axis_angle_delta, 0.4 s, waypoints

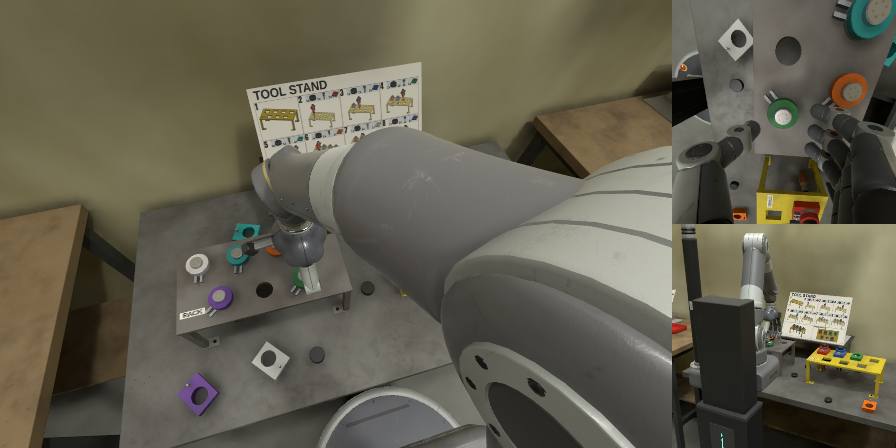R 519 137 219, 0 0 -100, 100 2 0, 64, tips 0 -44 176, 30 43 178, 0 43 178, -30 42 178. Base. Camera 222 151 839, 52 -14 -84, -27 -96 0

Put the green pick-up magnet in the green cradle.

position: -0.3 -0.1 -3.9; rotation: 0.95 -0.23 0.22 0.2; gripper: 6.6; thumb: 0.0 0.0 0.0; index: 0.0 0.0 0.0; middle: 0.0 0.0 0.0; ring: 0.0 -0.1 0.0
base: 0.0 0.0 0.0
